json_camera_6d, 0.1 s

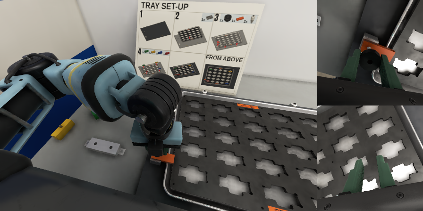R 547 104 300, 22 27 94, 90 31 -30, 24. L -3 132 350, 1 67 74, 100 5 -5, 34. Base. Camera 431, 0 -68 -73
{"right": {"position": [0.547, 0.104, 0.300], "rotation": [0.368, -0.914, 0.174, 0.903, 0.306, -0.300], "gripper": 0.024}, "left": {"position": [-0.003, 0.132, 0.350], "rotation": [0.070, -0.738, 0.671, 0.997, 0.047, -0.053], "gripper": 0.034}, "base": [0.000, 0.000, 0.000]}

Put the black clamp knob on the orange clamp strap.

{"right": {"position": [0.547, 0.104, 0.300], "rotation": [0.368, -0.914, 0.174, 0.903, 0.307, -0.300], "gripper": 0.024}, "left": {"position": [-0.005, 0.133, 0.352], "rotation": [0.070, -0.738, 0.671, 0.997, 0.047, -0.053], "gripper": 0.029}, "base": [0.000, 0.000, 0.000]}
